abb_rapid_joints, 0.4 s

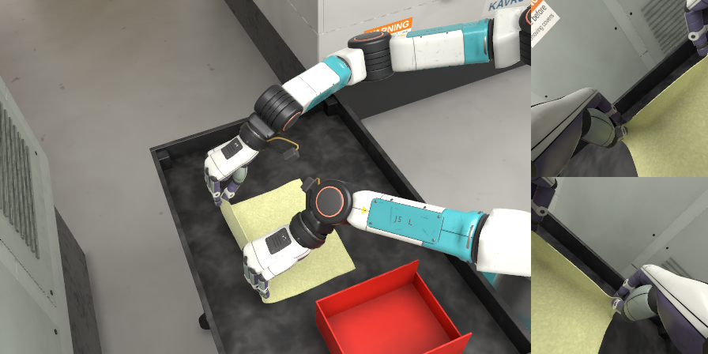R joints 76 40 -59 78 46 -59 31, 748 -232 903, 21 2 -98, 97 7 21, 0, tips 18 51 120, 20 63 122, 4 47 122, -12 50 119, -28 52 107. L joints 105 10 -109 67 56 -52 73, 749 -27 904, 21 -1 -98, -97 6 -21, 0, tips 15 -44 122, 21 -54 121, 3 -48 123, -12 -48 119, -28 -50 106. Torso joints 303. Camera 853 438 1698, -19 -64 -74, -93 36 -8
T_ROB_R: MoveAbsJ [75.5,39.6,-58.6,77.7,45.9,-58.8,31.4], vmax, fine, tool0;
T_ROB_R: g_MoveTo 0.0;
T_ROB_R: Set_thumb [18.3,50.5,120.4];
T_ROB_R: Set_index [20.5,62.8,122.5];
T_ROB_R: Set_middle [4.4,46.5,122.5];
T_ROB_R: Set_ring [-12.3,50.4,119.4];
T_ROB_R: Set_little [-27.7,52.1,106.7];
T_ROB_L: MoveAbsJ [104.8,10.3,-109.3,67.0,56.1,-51.6,72.7], vmax, fine, tool0;
T_ROB_L: g_MoveTo 0.0;
T_ROB_L: Set_thumb [14.7,-43.6,122.5];
T_ROB_L: Set_index [20.7,-54.5,120.9];
T_ROB_L: Set_middle [3.0,-47.6,123.1];
T_ROB_L: Set_ring [-12.2,-47.8,119.3];
T_ROB_L: Set_little [-27.9,-49.8,105.8];
Set_torso [302.9];

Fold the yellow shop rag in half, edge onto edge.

T_ROB_R: MoveAbsJ [73.6,47.9,-57.6,93.2,45.0,-62.0,37.6], vmax, fine, tool0;
T_ROB_R: Set_thumb [17.8,66.2,111.6];
T_ROB_R: Set_index [20.0,53.1,120.0];
T_ROB_R: Set_middle [4.7,40.4,119.6];
T_ROB_R: Set_ring [-12.4,50.8,119.5];
T_ROB_R: Set_little [-27.6,52.0,107.0];
T_ROB_L: MoveAbsJ [109.5,15.6,-109.6,84.9,49.7,-59.7,85.2], vmax, fine, tool0;
T_ROB_L: Set_thumb [18.0,-66.3,111.0];
T_ROB_L: Set_index [20.4,-41.7,116.5];
T_ROB_L: Set_middle [4.5,-41.6,119.9];
T_ROB_L: Set_little [-27.7,-50.4,106.1];
